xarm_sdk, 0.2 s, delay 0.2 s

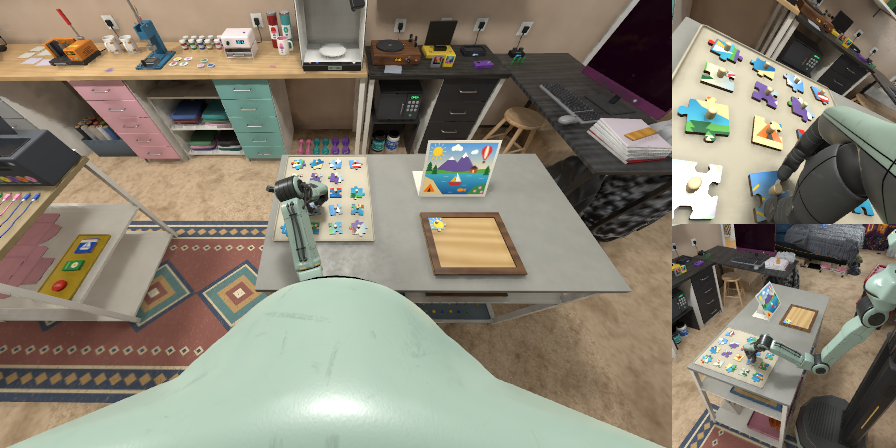R 650 81 34, 0 0 -100, 88 -47 0, 12, tips 20 34 149, 21 77 150, 8 52 89, -14 49 80. Base. Head 0 57. Camera 99 -18 755, 54 1 -84, 0 -100 -1
arm.set_servo_cartesian([650.0, 80.6, 34.2, -179.9, 0.1, 61.9])
arm.set_gripper_position(86)
arm.move_thumb(19.8, 34.1, 148.9)
arm.move_index(20.7, 77.5, 150.4)
arm.move_middle(8.3, 52.2, 89.2)
arm.move_ring(-13.8, 48.7, 79.5)
base.move(0.0, 0.0, 0.0)
head.move(0.0, 57.3)

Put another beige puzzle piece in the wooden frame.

arm.set_servo_cartesian([650.2, 80.6, 31.7, -179.9, 0.1, 61.8])
arm.set_gripper_position(8)
arm.move_thumb(19.5, 41.5, 148.9)
arm.move_index(21.9, 69.5, 150.4)
arm.move_middle(8.2, 52.8, 89.0)
arm.move_ring(-13.9, 49.1, 79.0)
base.move(-0.1, 0.0, 0.0)
